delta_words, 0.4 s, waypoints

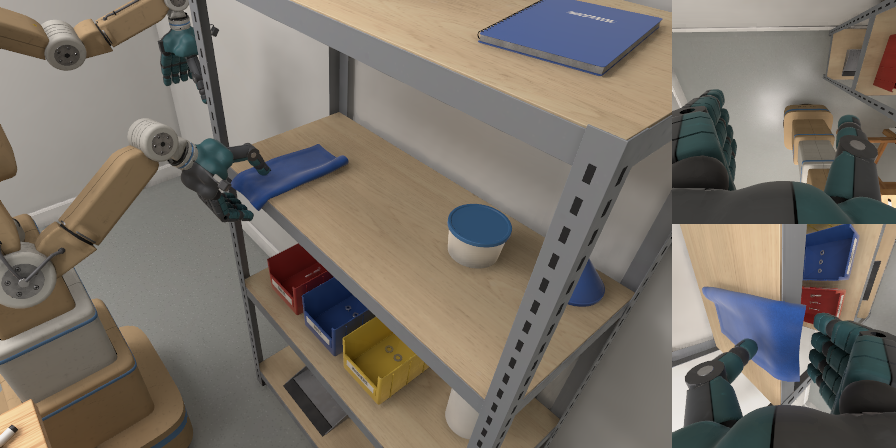R -204 682 933, 54 73 42, -57 69 -45, 79, tips 0 -54 181, 43 51 183, 14 51 183, -14 51 183, -43 51 183. L -450 672 1457, 0 100 0, 61 0 -79, 156, tips 0 97 180, 43 -93 183, 14 -93 183, -14 -93 183, -43 -93 183. Camera 1718, 0 65 76, 100 0 0

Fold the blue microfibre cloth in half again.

R right 17 up 18 away 13 tipnear 5 tipleft 7 close 13t500508499i500492500m500492500r500492500l500492500 L right 1 down 1 tipaway 0
